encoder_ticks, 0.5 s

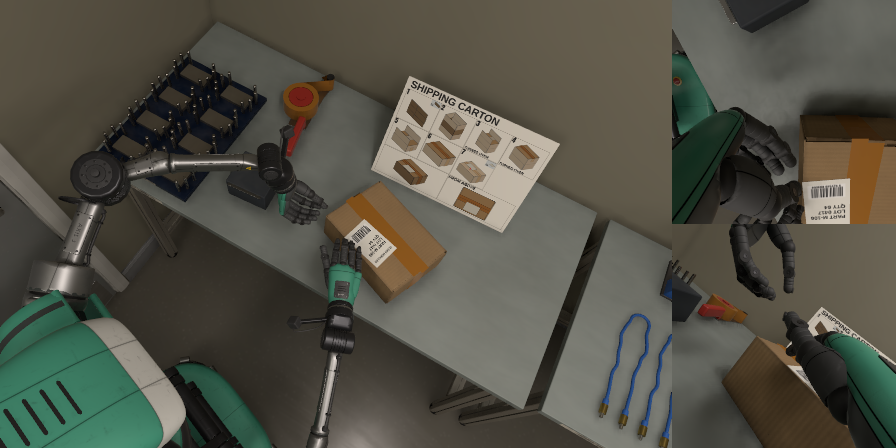R joints 37 21 -35 97 43 -31 -9, 609 23 911, 47 43 -77, 56 52 64, 0, tips 55 104 75, 21 110 123, 4 112 125, -12 110 121, -32 104 103. L joints 118 40 -112 78 -67 64 -21, 649 146 1005, 51 -68 -52, 30 -43 85, 13, tips 15 -33 124, 21 -61 125, 4 -61 125, -13 -61 122, -28 -63 109. Torso joints 231. Base. Camera 242 -241 2122, 33 26 -91, 74 -66 8
2466,2286,1645,3153,2541,1690,1946,0,55,104,75,21,110,123,4,112,125,-12,110,121,-32,104,103,3385,2500,775,2934,1287,2775,1809,13,15,-33,124,21,-61,125,4,-61,125,-13,-61,122,-28,-63,109,231,0,0,2048

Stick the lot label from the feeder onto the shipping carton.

2450,2251,1633,3137,2496,1704,1953,0,56,103,75,22,111,123,4,111,124,-12,110,121,-33,105,102,3385,2499,775,2934,1287,2775,1809,13,15,-32,124,21,-61,125,4,-61,125,-13,-61,122,-28,-62,109,231,0,0,2048
